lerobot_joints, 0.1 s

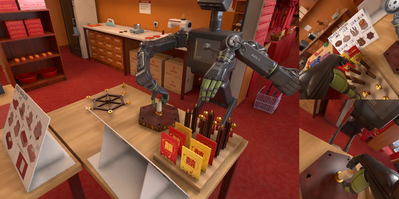R joints 87 10 -100 55 126 -98 -122, 471 -51 72, 0 2 -100, -97 24 0, 45, tips 15 17 124, 23 77 126, 7 77 125, -10 40 66, -22 39 59. L joints 73 53 -48 123 62 -101 56, 460 220 239, 0 0 -100, -100 0 0, 96, tips 15 12 123, 21 -106 124, 4 -106 125, -13 -107 122, -28 -104 102. Torso joints 408. Base. Camera 1169 531 626, -63 -59 -50, -68 73 0
{"right_j1.pos": 87.4, "right_j2.pos": 10.2, "right_j3.pos": -100.5, "right_j4.pos": 55.4, "right_j5.pos": 126.1, "right_j6.pos": -98.5, "right_j7.pos": -121.8, "right_grip.pos": 47, "right_thumb_x.pos": 15.0, "right_thumb_y.pos": 16.8, "right_thumb_z.pos": 124.1, "right_index_x.pos": 23.3, "right_index_y.pos": 76.6, "right_index_z.pos": 125.5, "right_middle_x.pos": 6.6, "right_middle_y.pos": 76.8, "right_middle_z.pos": 125.1, "right_ring_x.pos": -9.8, "right_ring_y.pos": 40.2, "right_ring_z.pos": 65.8, "right_little_x.pos": -21.6, "right_little_y.pos": 39.2, "right_little_z.pos": 59.2, "left_j1.pos": 72.6, "left_j2.pos": 52.6, "left_j3.pos": -47.7, "left_j4.pos": 123.1, "left_j5.pos": 61.7, "left_j6.pos": -101.3, "left_j7.pos": 55.7, "left_grip.pos": 100, "left_thumb_x.pos": 15.1, "left_thumb_y.pos": 12.0, "left_thumb_z.pos": 123.1, "left_index_x.pos": 21.1, "left_index_y.pos": -105.7, "left_index_z.pos": 124.2, "left_middle_x.pos": 4.0, "left_middle_y.pos": -106.2, "left_middle_z.pos": 125.3, "left_ring_x.pos": -12.6, "left_ring_y.pos": -106.9, "left_ring_z.pos": 121.5, "left_little_x.pos": -28.2, "left_little_y.pos": -104.4, "left_little_z.pos": 102.2, "t1.pos": 408.2, "forward.pos": 0.0, "left.pos": 0.0, "turn_left.pos": 0.0}

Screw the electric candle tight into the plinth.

{"right_j1.pos": 89.8, "right_j2.pos": 3.5, "right_j3.pos": -104.0, "right_j4.pos": 51.8, "right_j5.pos": 121.0, "right_j6.pos": -107.9, "right_j7.pos": -141.0, "right_grip.pos": 46, "right_thumb_x.pos": 15.2, "right_thumb_y.pos": 16.4, "right_thumb_z.pos": 124.1, "right_index_x.pos": 23.3, "right_index_y.pos": 76.6, "right_index_z.pos": 125.5, "right_middle_x.pos": 6.8, "right_middle_y.pos": 76.8, "right_middle_z.pos": 125.3, "right_ring_x.pos": -9.8, "right_ring_y.pos": 40.2, "right_ring_z.pos": 65.8, "right_little_x.pos": -21.4, "right_little_y.pos": 39.2, "right_little_z.pos": 59.3, "left_j1.pos": 73.8, "left_j2.pos": 51.8, "left_j3.pos": -47.0, "left_j4.pos": 122.4, "left_j5.pos": 62.7, "left_j6.pos": -102.8, "left_j7.pos": 55.4, "left_grip.pos": 100, "left_thumb_x.pos": 15.0, "left_thumb_y.pos": 12.0, "left_thumb_z.pos": 123.1, "left_index_x.pos": 21.1, "left_index_y.pos": -105.6, "left_index_z.pos": 124.2, "left_middle_x.pos": 4.0, "left_middle_y.pos": -106.2, "left_middle_z.pos": 125.3, "left_ring_x.pos": -12.6, "left_ring_y.pos": -106.9, "left_ring_z.pos": 121.5, "left_little_x.pos": -28.2, "left_little_y.pos": -104.4, "left_little_z.pos": 102.2, "t1.pos": 398.5, "forward.pos": 0.0, "left.pos": -0.1, "turn_left.pos": 0.0}
